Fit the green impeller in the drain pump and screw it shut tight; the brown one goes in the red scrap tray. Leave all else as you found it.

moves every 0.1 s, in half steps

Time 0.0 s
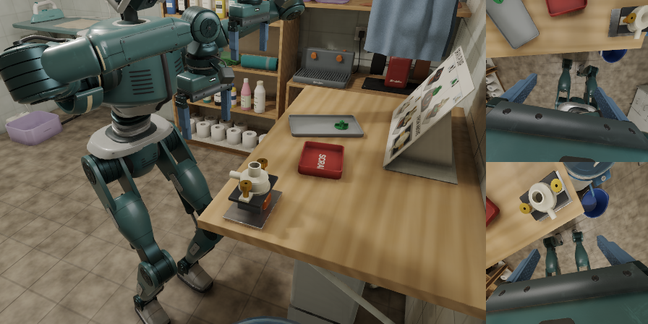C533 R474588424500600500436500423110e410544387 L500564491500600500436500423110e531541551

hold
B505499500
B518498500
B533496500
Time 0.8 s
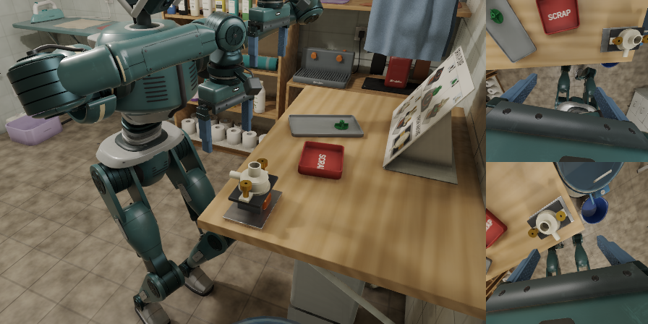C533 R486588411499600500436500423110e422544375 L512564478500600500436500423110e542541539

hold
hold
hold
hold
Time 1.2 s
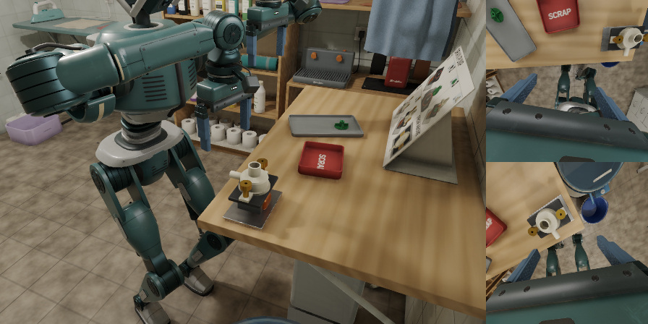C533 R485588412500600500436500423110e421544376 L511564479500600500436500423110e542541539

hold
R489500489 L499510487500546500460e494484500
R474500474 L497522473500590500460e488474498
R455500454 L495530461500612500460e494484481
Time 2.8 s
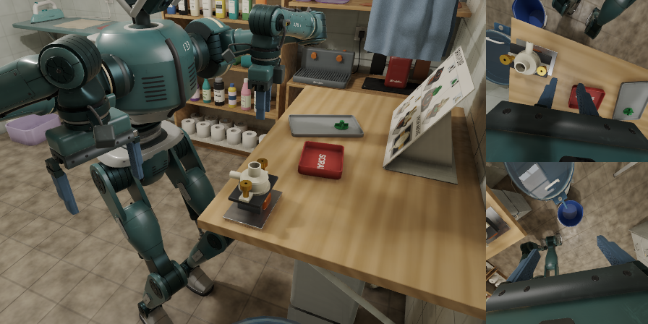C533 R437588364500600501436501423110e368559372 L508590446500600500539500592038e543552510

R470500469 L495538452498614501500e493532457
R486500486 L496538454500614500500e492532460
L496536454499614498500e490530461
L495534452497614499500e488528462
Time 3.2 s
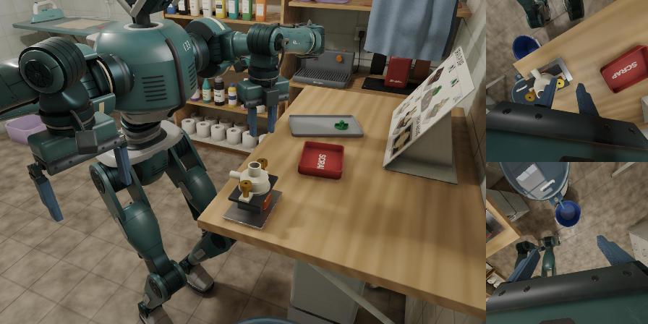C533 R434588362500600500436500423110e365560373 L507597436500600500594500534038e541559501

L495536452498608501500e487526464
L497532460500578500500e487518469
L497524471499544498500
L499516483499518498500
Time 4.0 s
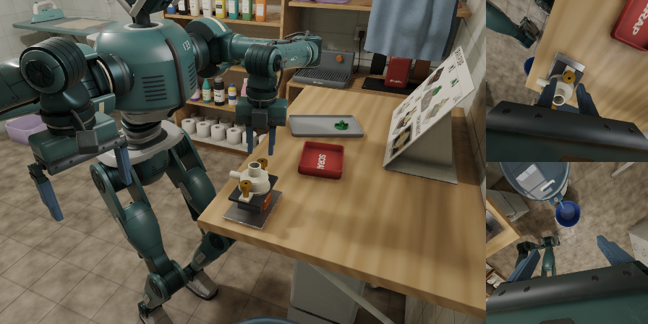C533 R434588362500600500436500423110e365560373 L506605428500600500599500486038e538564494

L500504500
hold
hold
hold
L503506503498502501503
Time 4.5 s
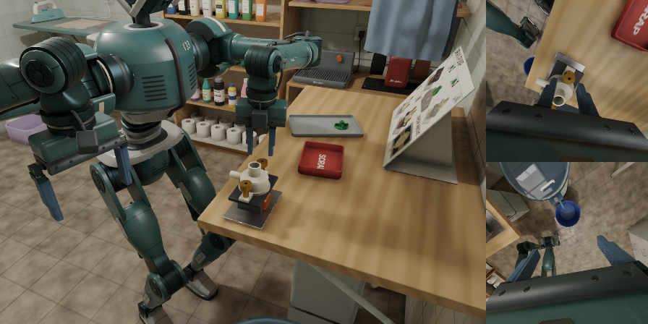C533 R434588362500600500436500423110e365560373 L506605428500600500599500486038e538564494

L507514506499504503500
L507526506499506503496
L501530502500506500500
L498526501500506500500
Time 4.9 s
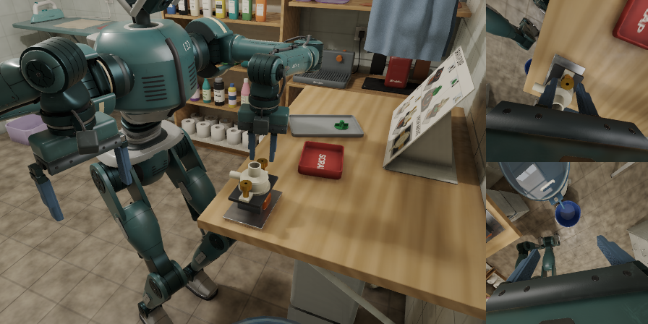C533 R434588362500600500436500423110e365560373 L507610429500600500598500482037e539567496

L500516500500506500500
L502508499
L500504500500502500500
hold
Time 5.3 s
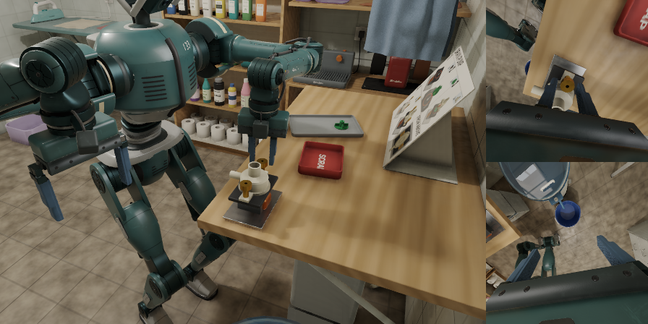C533 R434588362500600500436500423110e365560373 L507612429499600500598501480037e539568496

L500500500500500500479
hold
hold
hold
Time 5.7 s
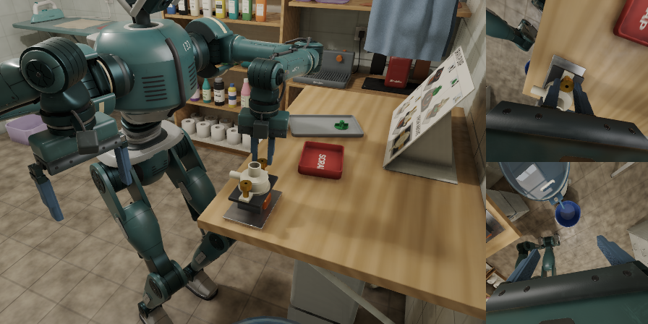C533 R434588362500600500436500423110e365560373 L508612429500600500598500480026e540568496

hold
hold
L500500500500452500490
L502502499500404500500
L502502499501380502500e501494502
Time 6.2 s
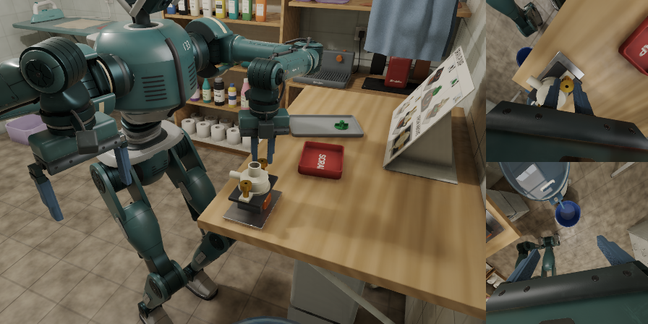C533 R434588362500600500436500423110e365560373 L508612429500600499597500522026e539568496

L502500499501376502500
L502500499501376502500
L502500499500378500500
L502498499500378500500e501496502
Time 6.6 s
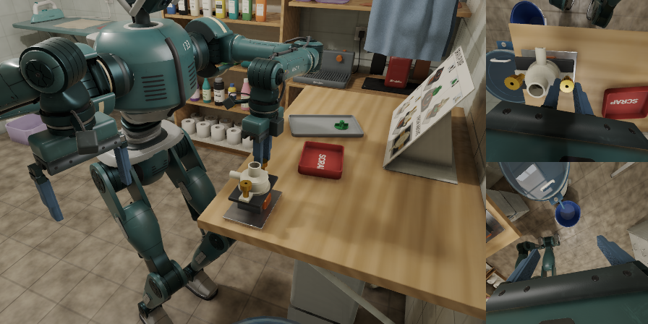C533 R434588362500600500436500423110e365559373 L507612429500600499545501589026e540568496

L503498501500376500500
L503498501501376502500e502494504
L503500501501378502500
L503500501503378501500
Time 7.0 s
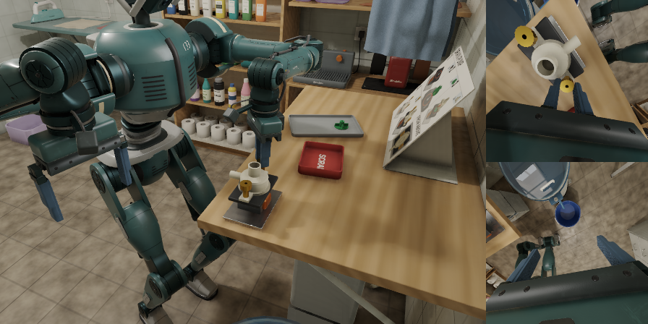C533 R434588362500600500436500423110e365560373 L507612429499600499461501592026e540567496

L503500501502378499500e501492502
L501498502502376499500
L501498502500376500500
L501498502501378502500e502494504
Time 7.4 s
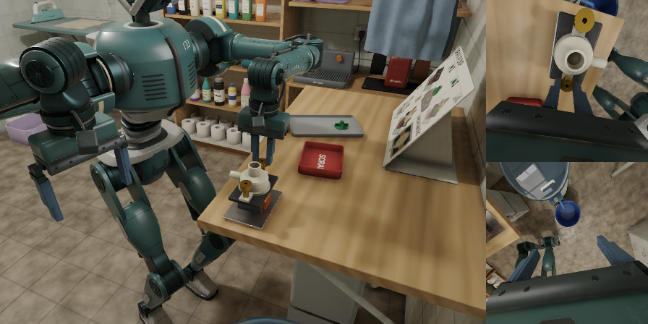C533 R434588362500600500436500423110e365559373 L508612429500600499404500528025e540566496

L501498502501378502500
L500498500501376502500
L500498500503376501500e497490499
L501498502501376502500
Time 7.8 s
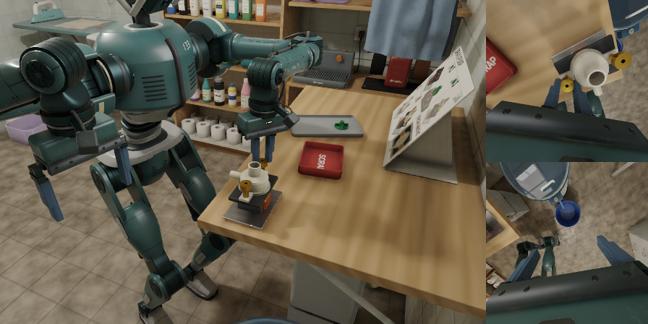C533 R434588362500600500436500423110e365560373 L507612429500600500417500444025e539564496

L503498501501378502500
L503498501501378502500
L503500501501376502500e500490500
L501500502500376500500
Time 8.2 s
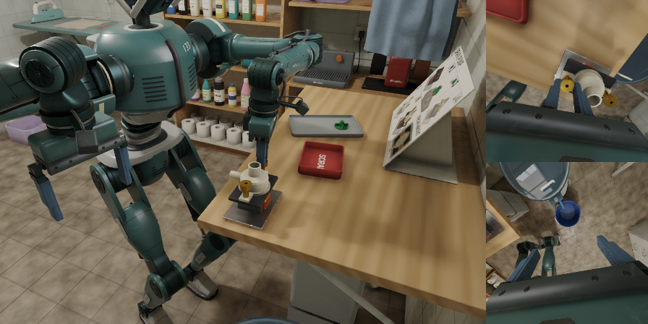C533 R434587362500600500436500423110e366560373 L507612429499600500490499401025e539563496

L503500501500378500500
L503500501500378500500
L503500501501384502500e498488501
L503500501503424501500
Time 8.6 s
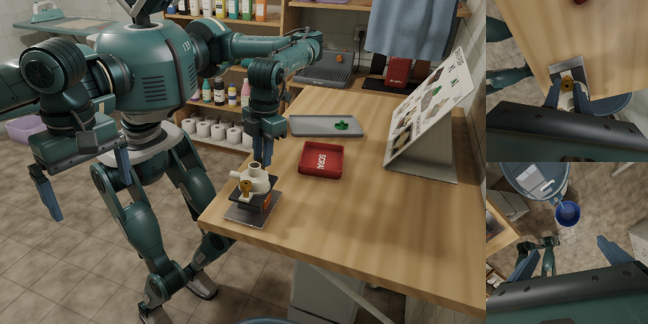C533 R434588362500600500436500423110e366560373 L507612428499600499566500425025e539561496

hold
hold
L503500501500500500500
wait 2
L503500501500550500514
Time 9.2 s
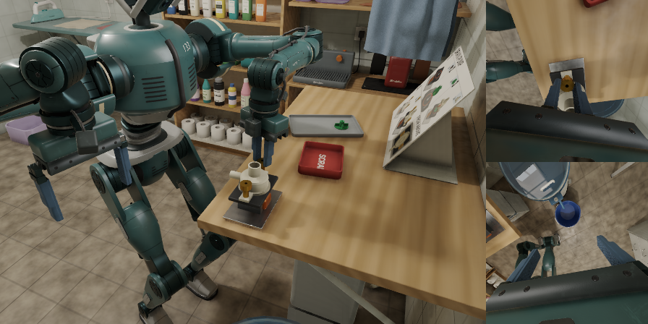C533 R434588362500600500436500423110e366560373 L507612428499600499570500429025e539561496

L503500503499600498509
L503500503499626498500
L498500501500628500500
L497500499500626500500e498502496
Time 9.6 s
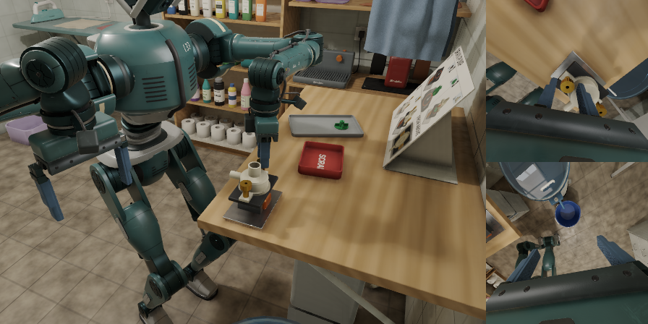C533 R434588362500600500436500423110e366560373 L508612429500600500499500400039e540563496

L499500498500626500500
L500500500499626498500
L500500500500626500500
L500500500500626500500e499502498
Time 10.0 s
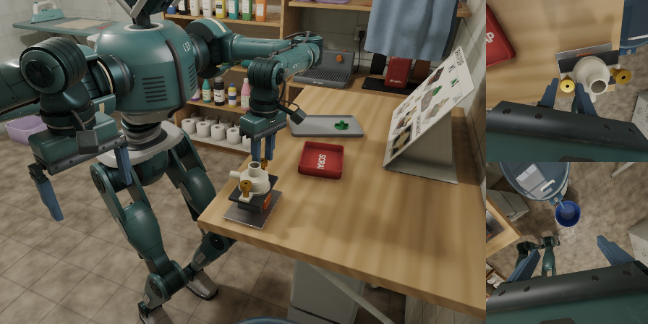C533 R434588362500600500436500423110e366560373 L508612429500600500421500439034e539564496

L500500500500624500500
L500500500497626499500
L500500500497626499500
L500500500499626498500e499500498
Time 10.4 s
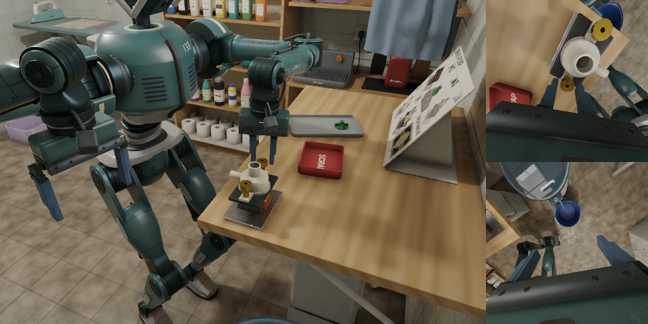C533 R434588362500600500436500423110e366560373 L508612429499600499403500523034e540566496

L500500500500626500500
L500500500500626500500
L500500500499626498500
L500500500499626498500e500500500
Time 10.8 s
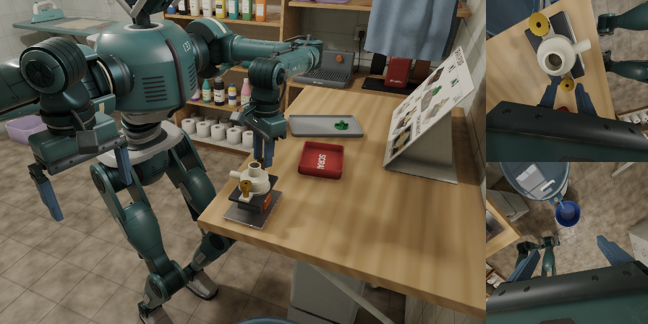C533 R434588362500600500436500423110e366560373 L508612429499600500457500590034e540567496

L500500500499626498500
L500500500500626500500
L500500500500626500500
L500500500500626500500e500500500
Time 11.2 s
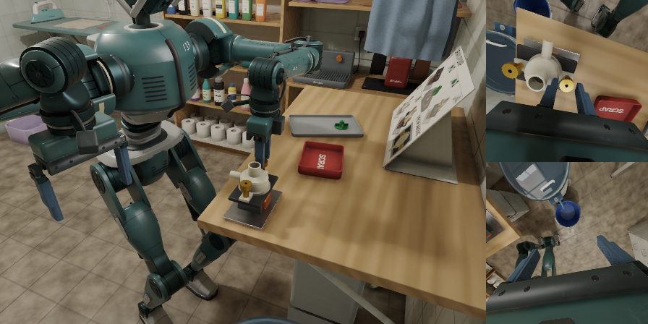C533 R434588362500600500436500423110e366560373 L508612429499600500544500590034e539568496

L500500500497626499495
L500500500497626499500
L500500500500608500485
L500500500500526500500
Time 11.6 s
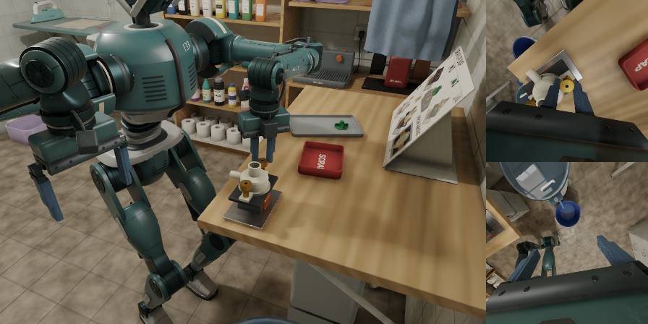C533 R434588362500600500436500423110e366560373 L508612429500600500597500525026e539568496

L500500500500434500500e502492504
L500500500500386500500
L502500499501374502500
L502500499501374502500
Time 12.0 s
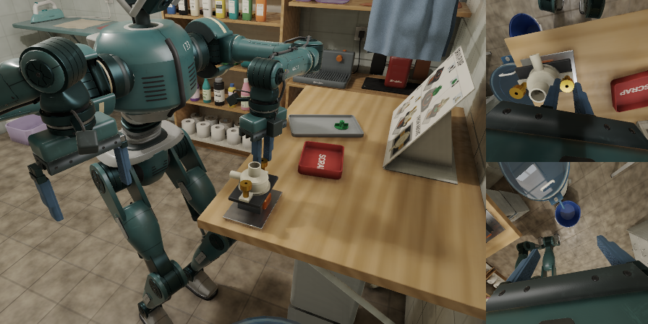C533 R434588362500600500436500423110e366560373 L508612429500600500563501577026e539567496

L503500501501374502500e501494502
L503500501500374500500
L503500501502374499500
L503500501502374499500
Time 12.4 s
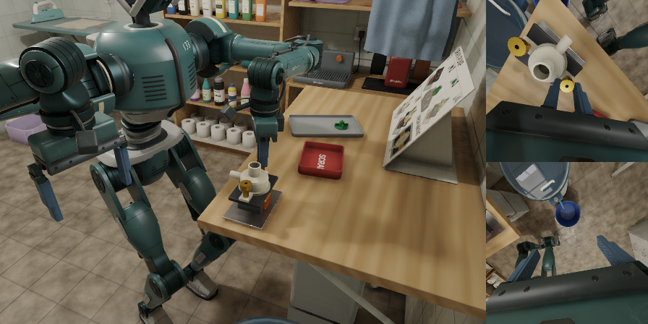C533 R434588362500600500436500423110e365560373 L508612429499600499479501598026e540567496

L503500501503374501500e501494502
L501500502501374502500
L501500502503374501500
L501500502502374499500e501494502
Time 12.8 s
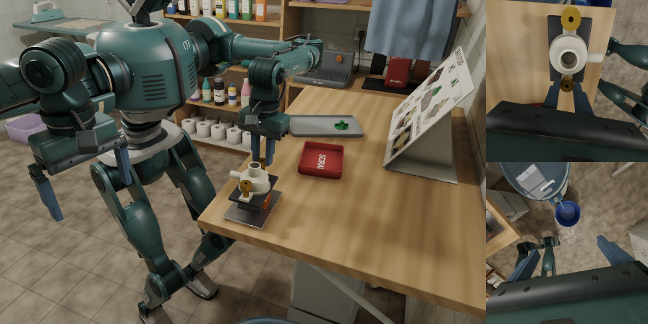C533 R434588362500600500436500423110e365559373 L508612429499600499411500545026e540566496

L501500502502374499500
L501500502501374502500e502492504
L500500500501374502500
L502500499501374502490
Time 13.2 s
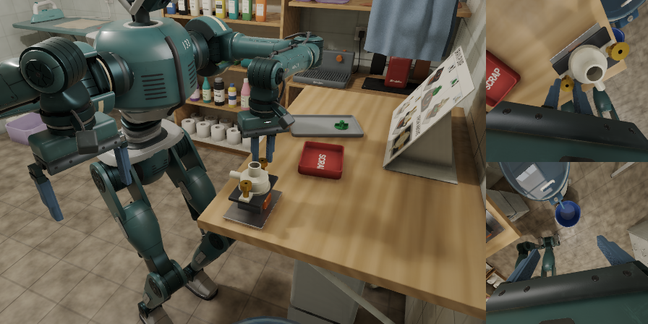C533 R434588362500600500436500423110e365559373 L507612429500600500409500458025e540564496

L502500499501374502500e499488503
L502500499500374500500
L503500501500374500500
L503500501500374500500
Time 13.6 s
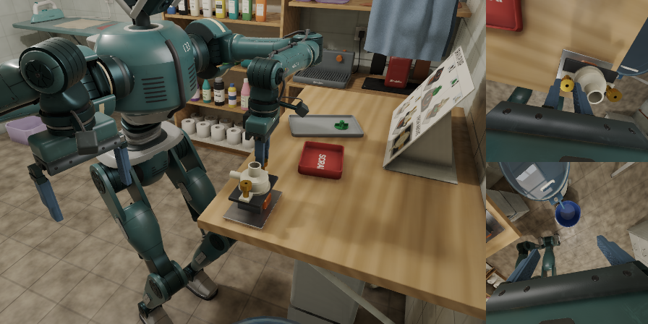C533 R434588362500600500436500423110e366560373 L507612429500600500476499403025e539563496

L503500501501374502500
L503500501501374502500e502492504
L503500501501382502500
L503500503502424499500
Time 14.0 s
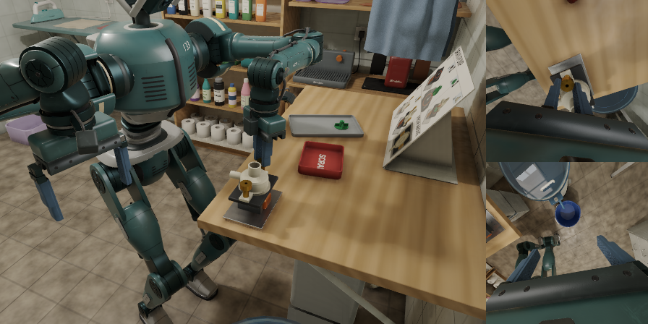C533 R434588362500600500436500423110e366560373 L507611428499600499560500420025e539562497

L503500503502470499500
hold
hold
L500500500500500500500
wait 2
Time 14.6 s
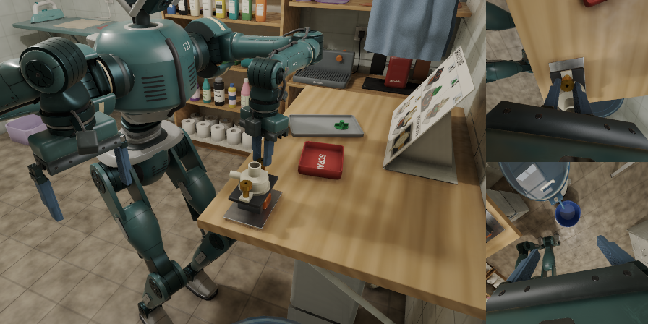C533 R434588362500600500436500423110e366560373 L507611428499600499570500429025e539562496

hold
L502500504502550499514
L502500504502600499509
L501500502500624500500
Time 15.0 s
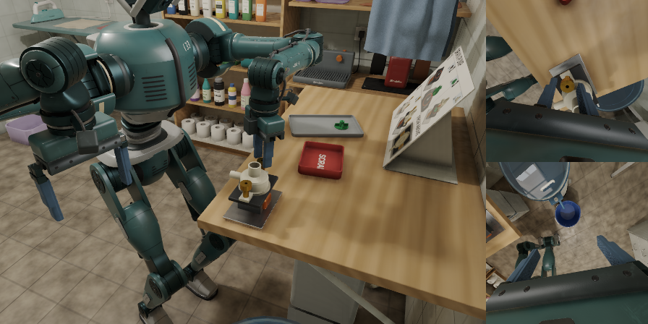C533 R434588362500600500436500423110e366560373 L508612429499600500533500405034e539562496

L500500500497626499500e499502498
L500500500497628499500
L500498500499626498500
L500500500500626500500
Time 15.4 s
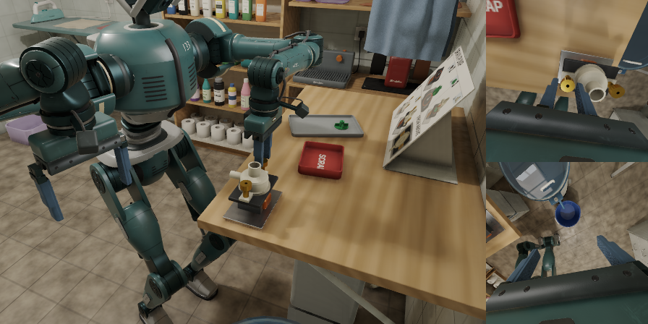C533 R434588362500600500436500423110e366560373 L508611429500600499446499416034e540564497

L500500500500626500500e498502496
L500500500499626498500
L500500500499624498500
L500500500500626500500
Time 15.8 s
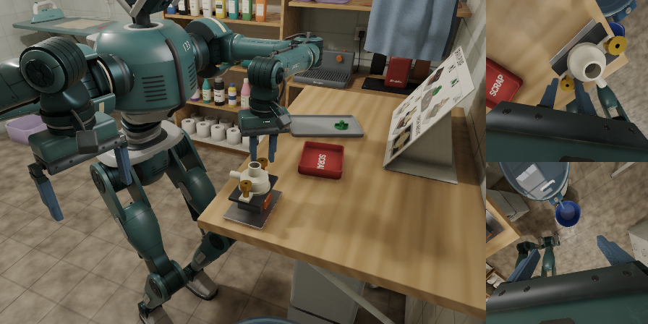C533 R434588362500600500436500423110e366560373 L508611429500600500401500489034e540565496

L500500500500626500500
L500500500499626498500e500500500
L500500500499626498500
L500500500499626498500
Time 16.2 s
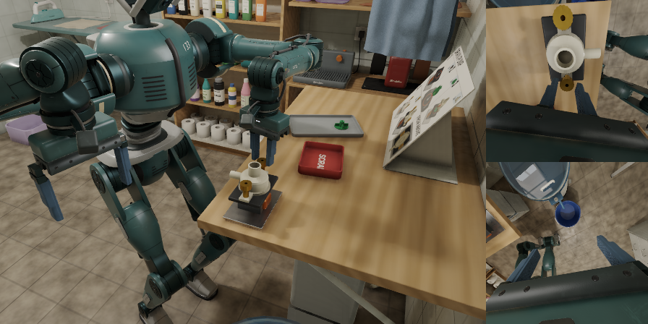C533 R434588362500600500436500423110e366560373 L508611429500600500430500571034e540566496

L500500500500626500500
L500500500500626500500e500500500
L500500500500626500500
L500500500497624499500
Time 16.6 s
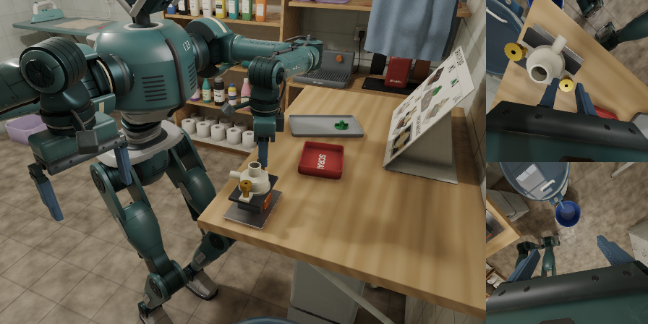C533 R434588362500600500436500423110e366560373 L508611429499600500512500599034e540567496

L500500500497626499500
L500500500499626498500e500500500
L499500498500626500495
L499500498500624500500
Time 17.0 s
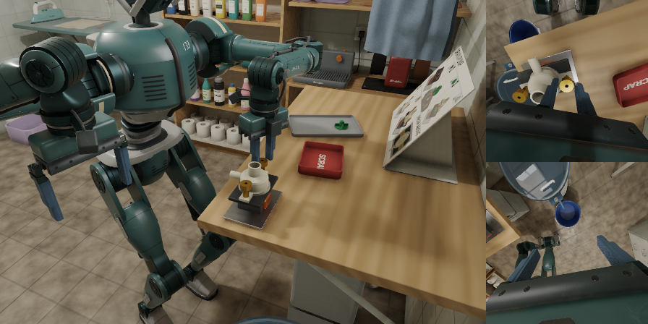C533 R434588362500600500436500423110e365560373 L508611429499600500585501552029e539567496

L500500500500608500485
L500500500500526500500e502496504
L501500502500436500500
L501500502500386500500
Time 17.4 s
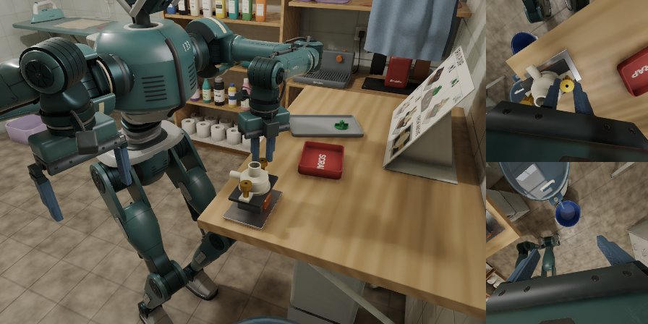C533 R434588362500600500436500423110e365560373 L508611429500600500586501551026e539567496

L501500502500374500500
L501500502500372500500e502494504
L501500502501374502500
L501500502501374502500
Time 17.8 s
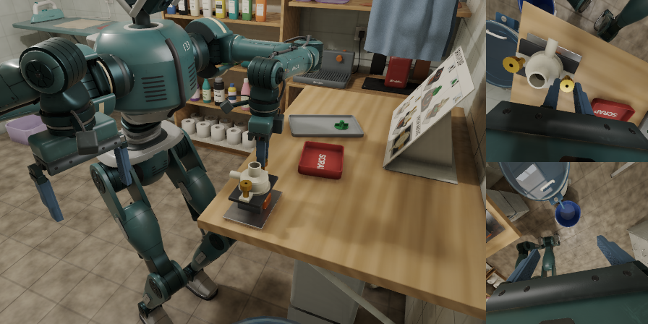C533 R434588362500600500436500423110e366560373 L508611429500600499513501599026e540567496

L501500502501374502500
L501500502501374502500e501494502
L501500502503374501500
L501500502503374501500
